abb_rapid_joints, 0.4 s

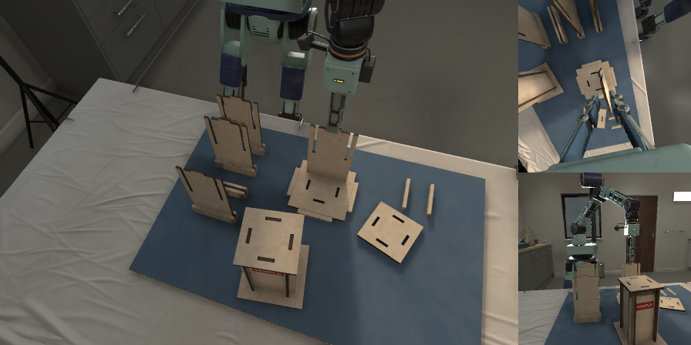R joints -50 44 -20 77 16 61 117, 497 363 258, 0 0 -100, -100 -2 0, 24. Torso joints 387. Base. Camera 1000 425 838, -47 -25 -85, -35 93 -8
MoveAbsJ [-50.2,44.4,-20.1,76.7,15.8,61.4,116.7], vmax, fine, tool0;
g_MoveTo 24.0;
Set_torso [386.5];
Set_base [0.0,0.0,0.0];

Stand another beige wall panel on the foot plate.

MoveAbsJ [-46.3,43.5,-20.4,76.9,15.6,62.1,112.5], vmax, fine, tool0;
Set_base [-0.1,0.0,0.0];
